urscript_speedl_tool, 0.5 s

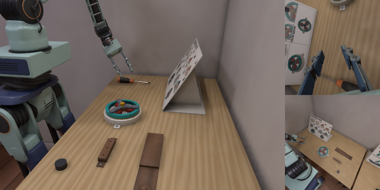R -97 358 1096, 49 73 -47, -87 42 -25, 50. Base. Camera 466, 0 42 91, 100 1 0

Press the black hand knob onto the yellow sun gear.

speedl(in_tool([0.130, 0.007, 0.072, -0.61, -0.37, 0.63]), a=5)
rq_move(163)
set_base([0.000, 0.000, 0.000])
